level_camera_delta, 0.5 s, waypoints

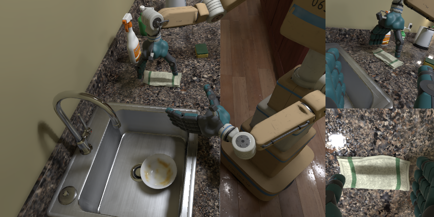R -82 704 836, -1 100 -2, -99 -1 16, 148, tips 0 -88 181, 43 85 184, 14 85 184, -14 85 184, -43 85 184. L 63 661 566, -57 11 81, 78 -23 58, 156, tips 0 97 180, 43 -93 183, 14 -93 183, -14 -93 183, -43 -93 183. Camera 1650, -6 77 64, 100 8 0

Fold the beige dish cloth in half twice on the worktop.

R500503495500500500489t500507502i500496500m500496500r500496500l500496500 L500500500
